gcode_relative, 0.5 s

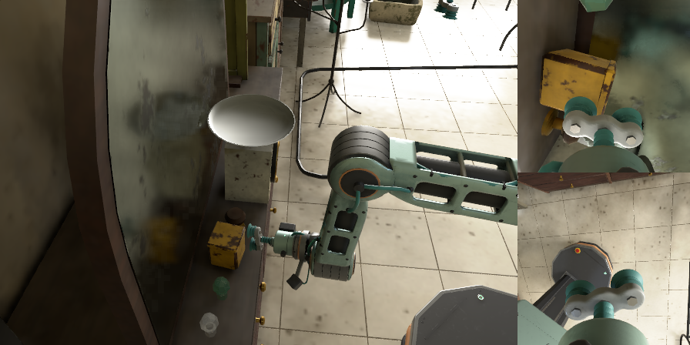R 527 -8 470, -2 16 -99, 80 -59 -11, 40. L 550 534 85, 82 56 -12, 10 6 99, 40. Camera 76 902 858, 56 -46 -69, -63 -77 0

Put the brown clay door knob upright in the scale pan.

T2 G91 G1 X3.6 Y-18.8 Z-0.8 A-6.6 B10.9 C-3.1 S40.0
